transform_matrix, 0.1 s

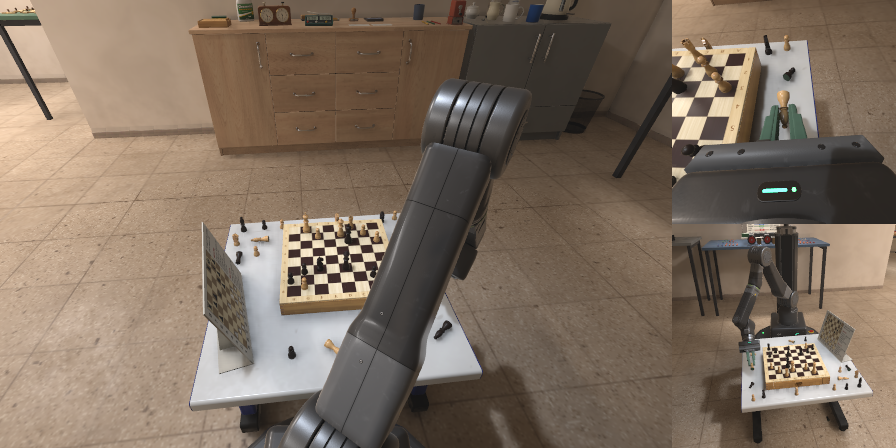R 610 -215 451, 80 15 -58, 18 -98 0, 13. Base. Camera -82 -1 1075, 79 1 -61, 1 -100 0
matrix: 0.573 0.181 0.800 0.610 0.105 -0.983 0.148 -0.215 0.813 -0.001 -0.582 0.451; gripper: 0.013
base: 0.000 0.000 0.000

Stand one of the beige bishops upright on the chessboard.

matrix: 0.582 0.195 0.790 0.610 0.120 -0.981 0.154 -0.213 0.804 0.006 -0.594 0.504; gripper: 0.008
